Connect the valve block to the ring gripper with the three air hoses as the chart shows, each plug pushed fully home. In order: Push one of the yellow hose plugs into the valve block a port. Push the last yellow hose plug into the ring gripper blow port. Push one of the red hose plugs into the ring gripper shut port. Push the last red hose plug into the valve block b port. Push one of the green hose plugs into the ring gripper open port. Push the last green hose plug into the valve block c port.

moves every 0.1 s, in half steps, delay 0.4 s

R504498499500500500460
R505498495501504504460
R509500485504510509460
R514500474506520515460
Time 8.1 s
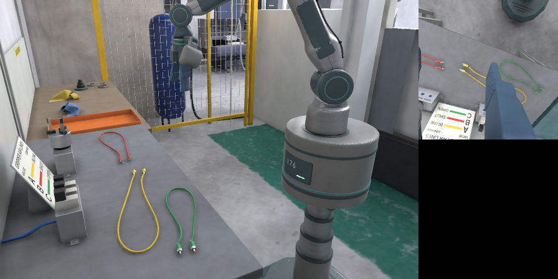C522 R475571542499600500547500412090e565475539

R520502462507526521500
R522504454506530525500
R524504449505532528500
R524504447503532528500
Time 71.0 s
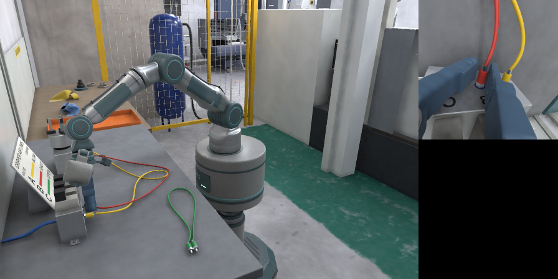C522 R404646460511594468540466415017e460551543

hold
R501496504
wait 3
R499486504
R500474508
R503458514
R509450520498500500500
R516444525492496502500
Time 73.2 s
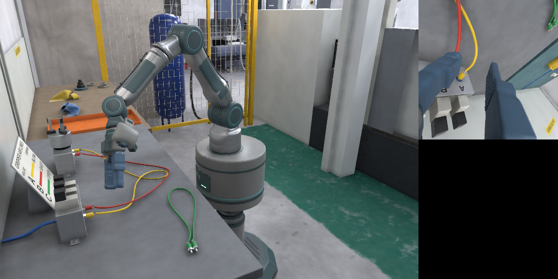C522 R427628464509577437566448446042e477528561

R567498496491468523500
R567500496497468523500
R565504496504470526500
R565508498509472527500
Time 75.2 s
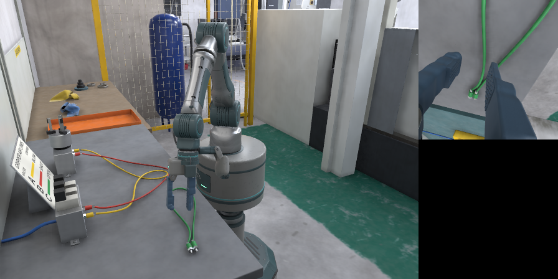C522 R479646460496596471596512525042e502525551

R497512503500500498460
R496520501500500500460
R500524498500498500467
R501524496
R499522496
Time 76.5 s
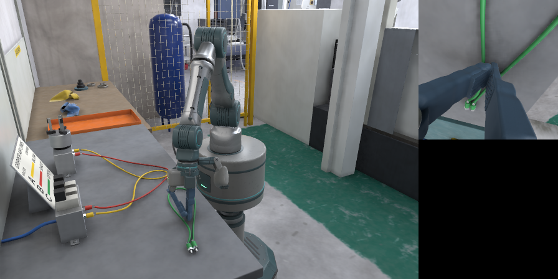C522 R478654458496596472596512526000e500530545

R485496473
R492494483
R500484498
R502476510500502500540
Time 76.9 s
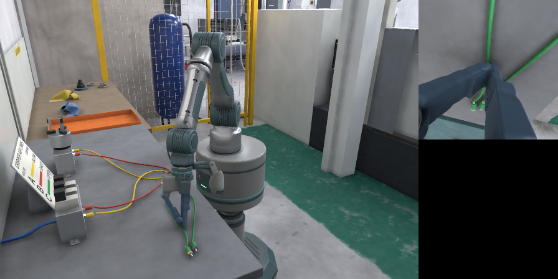C522 R474655451496596472596511526000e498534540

R504472507505502495540
R505472495509500487540
R504474472516500480533
R505478453523502476500
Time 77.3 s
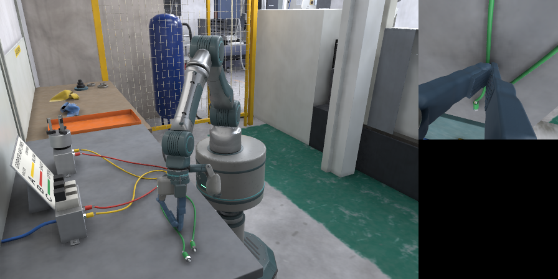C522 R472654447496596472596512526000e497535538

R506484441524502473500
R509490436524502473500
R508494442524502471500
R508498451524502473500
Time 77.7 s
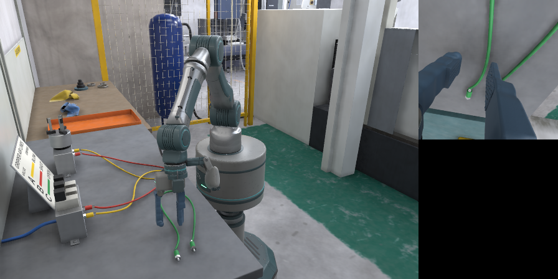C522 R472648445503597478597503526042e496537536

R504500466519500479500
R503500481513500485500
R503498495
hold
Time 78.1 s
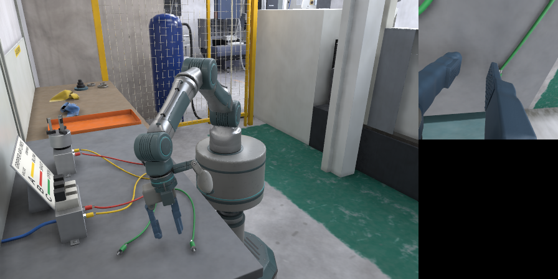C522 R474646432522598495595480523042e490556521

hold
hold
R500498502
hold
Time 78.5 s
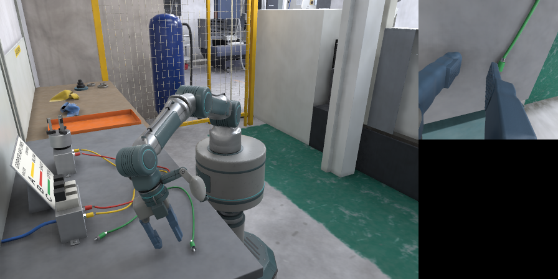C522 R474647427533594505592467520042e485574512

hold
hold
hold
hold
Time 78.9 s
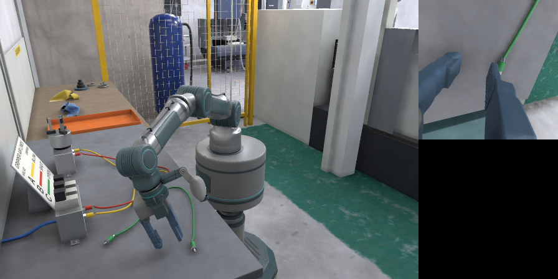C522 R474647427533594505592467520042e485574512

hold
hold
hold
hold
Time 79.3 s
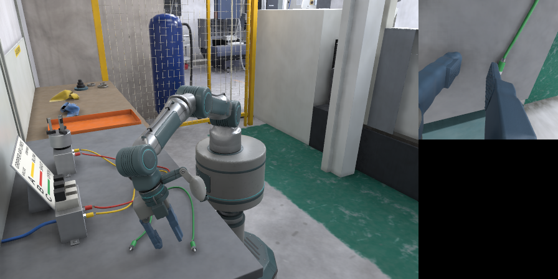C522 R474647427533594505592467520042e485574512

hold
hold
hold
hold
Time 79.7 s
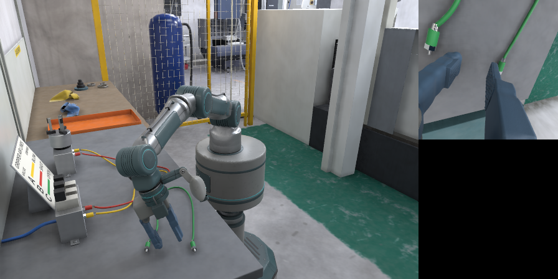C522 R474647427533594505592467520042e485574512

hold
hold
hold
hold
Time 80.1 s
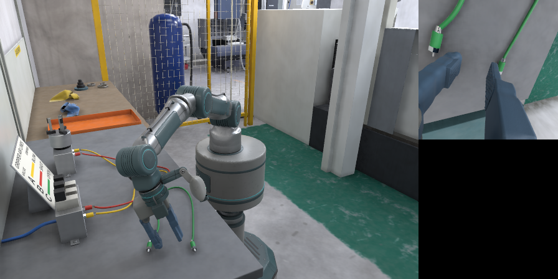C522 R474647427533594505592467520042e485574512

hold
hold
hold
hold
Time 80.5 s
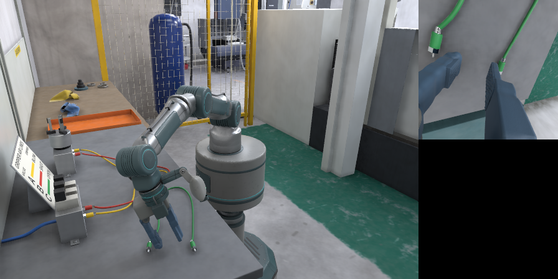C522 R474647427533594505592467520042e485574512

hold
hold
hold
hold
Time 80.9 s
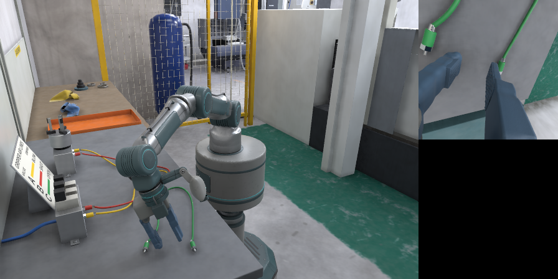C522 R474647427533594505592467520042e485574512

hold
hold
hold
hold
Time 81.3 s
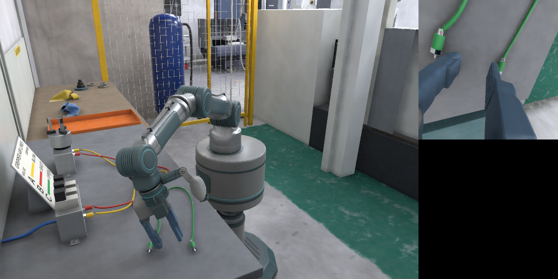C522 R474647427533594505592467520042e485574512

hold
hold
hold
hold
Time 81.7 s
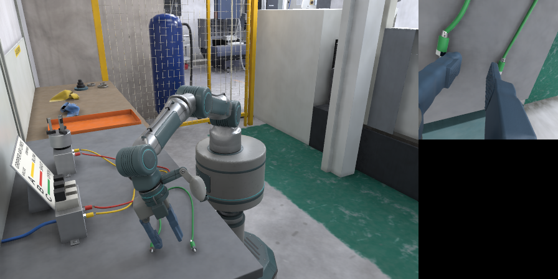C522 R474647427533594505592467520042e485574512

hold
hold
hold
hold
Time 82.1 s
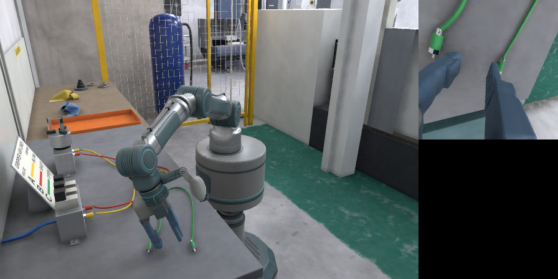C522 R474647427533594505592467520042e485574512

hold
hold
hold
hold
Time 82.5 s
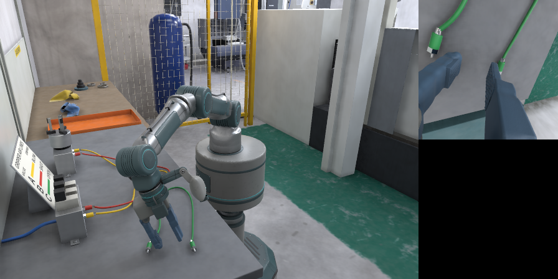C522 R474647427533594505592467520042e485574512

hold
hold
hold
hold
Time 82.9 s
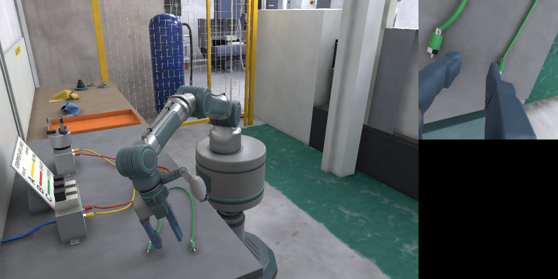C522 R474647427533594505592467520042e485574512

hold
hold
hold
hold
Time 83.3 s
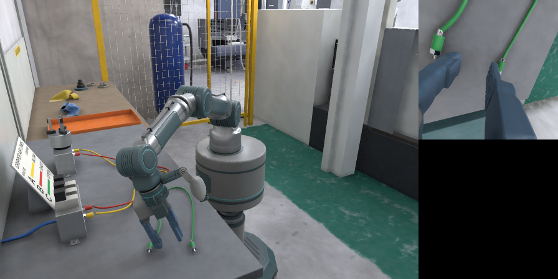C522 R474647427533594505592467520042e485574512

hold
hold
hold
hold
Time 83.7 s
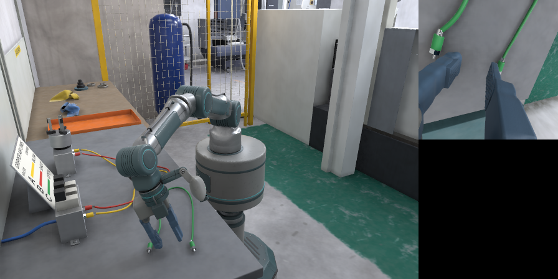C522 R474647427533594505592467520042e485574512

hold
hold
hold
hold
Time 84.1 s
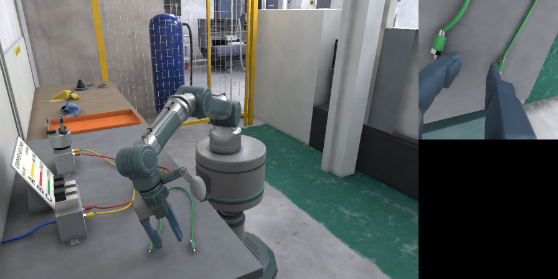C522 R474647427533594505592467520042e485574512

hold
hold
hold
hold
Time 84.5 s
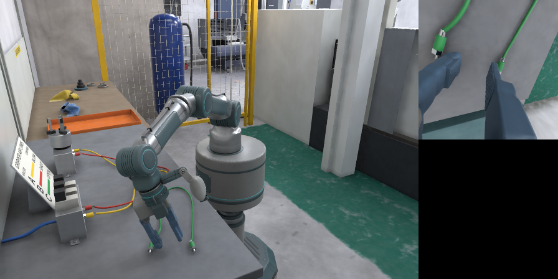C522 R474647427533594505592467520042e485574512

hold
hold
hold
hold
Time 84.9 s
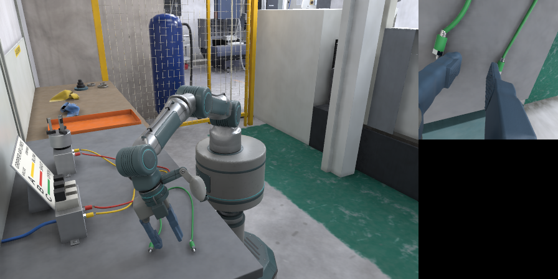C522 R474647427533594505592467520042e485574512

hold
hold
hold
hold
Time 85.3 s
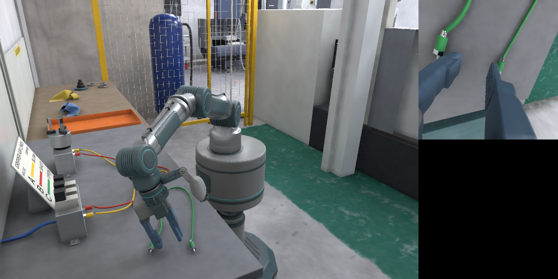C522 R474647427533594505592467520042e485574512

hold
hold
hold
hold
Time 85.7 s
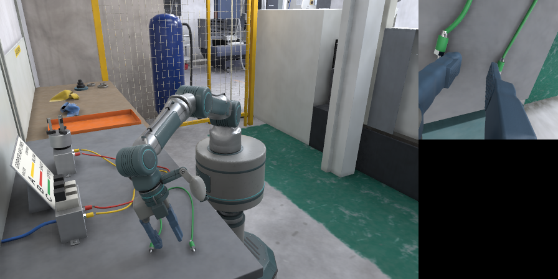C522 R474647427533594505592467520042e485574512

hold
hold
hold
hold
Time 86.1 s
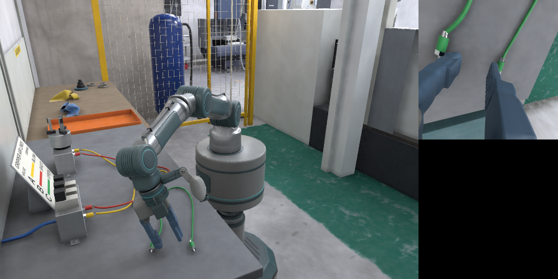C522 R474647427533594505592467520042e485574512

hold
hold
hold
hold
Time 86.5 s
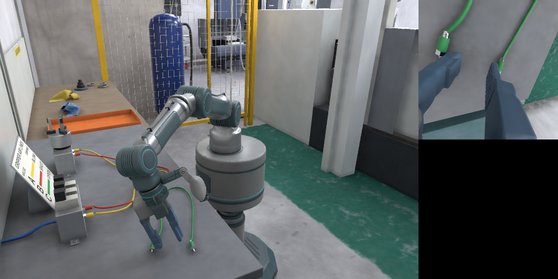C522 R474647427533594505592467520042e485574512

hold
hold
hold
hold
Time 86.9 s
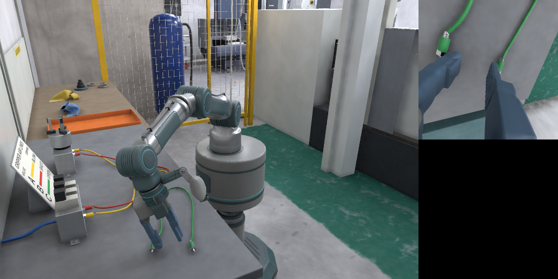C522 R474647427533594505592467520042e485574512

hold
hold
hold
hold
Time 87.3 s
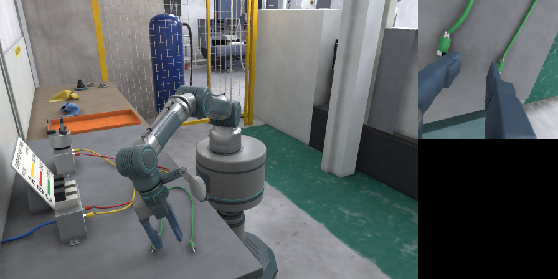C522 R474647427533594505592467520042e485574512

hold
hold
hold
hold
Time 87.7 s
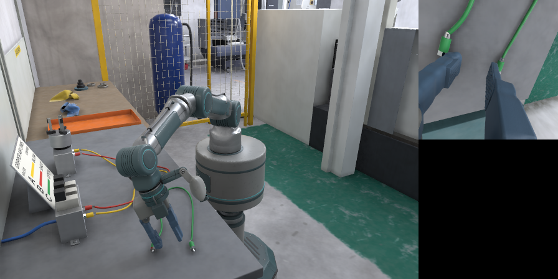C522 R474647427533594505592467520042e485574512

hold
hold
hold
R483494508500504500500
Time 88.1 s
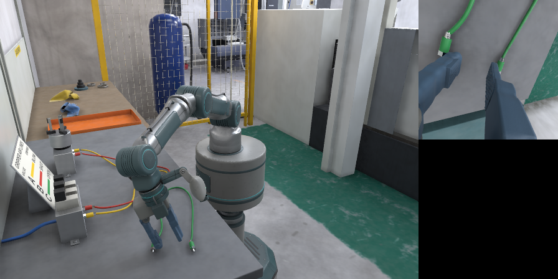C522 R474647427533594505592467520042e485574512

R464490513500510500500
R441488521500516500500
R433492523500518500500
R443500520500516500500
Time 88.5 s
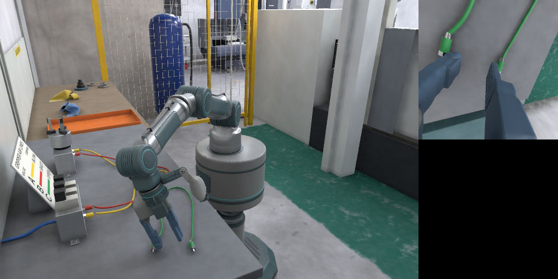C522 R474647427533594505592467520042e485574512

R466506512500510502500
R487504507500506502500
hold
hold
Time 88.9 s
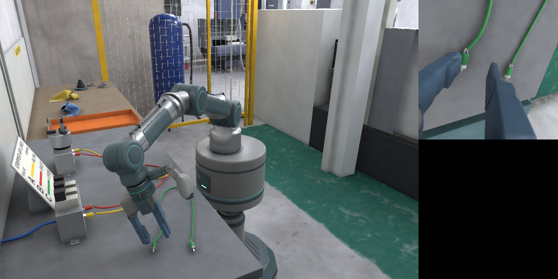C522 R464645430533594502594467511042e480572515

hold
hold
hold
hold
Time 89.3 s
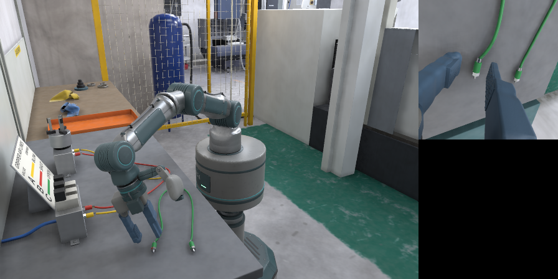C522 R459647431533595501594467506042e478572516

hold
hold
hold
hold
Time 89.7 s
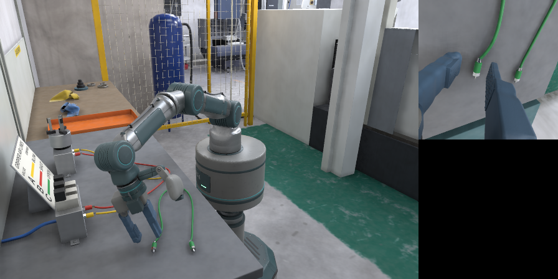C522 R459647431533595501594467506042e478572516

hold
hold
hold
hold
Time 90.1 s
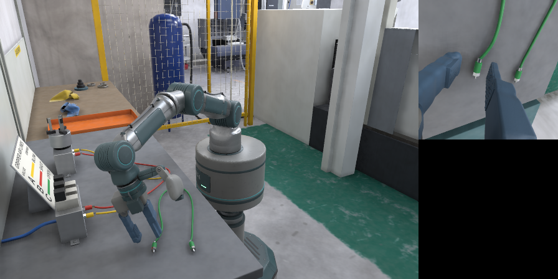C522 R459647431533595501594467506042e478572516

R502512501498498500477
R504526499
R506534499
R504532501
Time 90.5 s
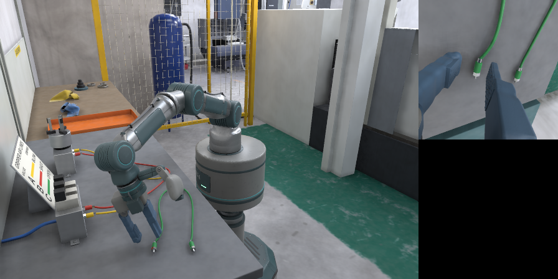C522 R459647431533595501594467506042e478572516

R503528503
R501522504
R501512504
R503510503
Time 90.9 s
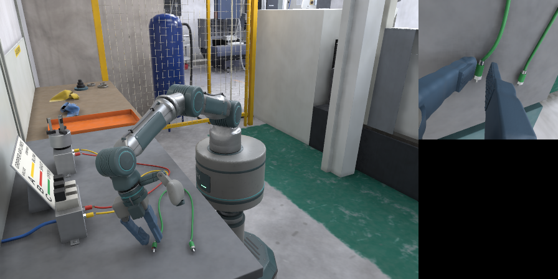C522 R459651430532595500594468507019e478574515

R503510503500500500482
hold
hold
hold
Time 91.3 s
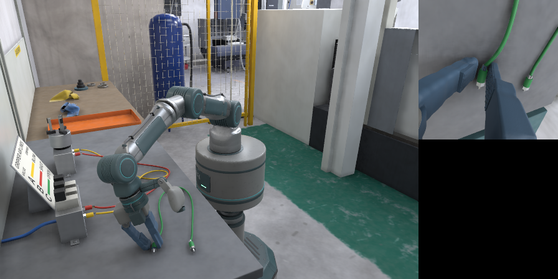C522 R459655430532595500595468507018e478575515

R505506503500500498500
hold
hold
hold
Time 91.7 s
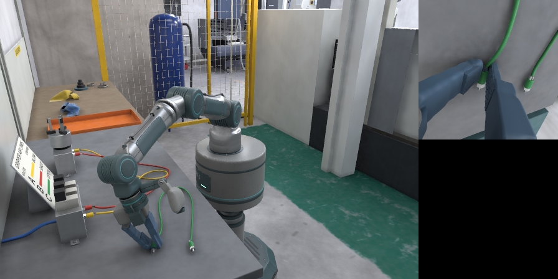C522 R459656430532595500595468507010e478575515

hold
hold
hold
hold
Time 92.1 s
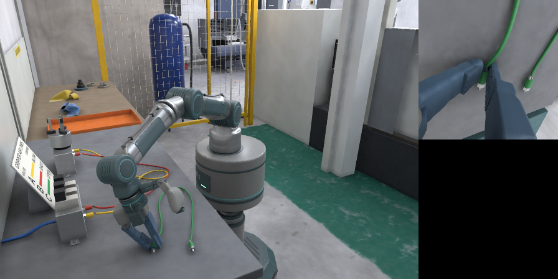C522 R459656430532595500594468507010e477576514

R503488505498502509500
R499468511496506517500
R486438526495510528500
R468422545494512534500
R455422567493512539500
R444436582493512539500
R438448589493514539500
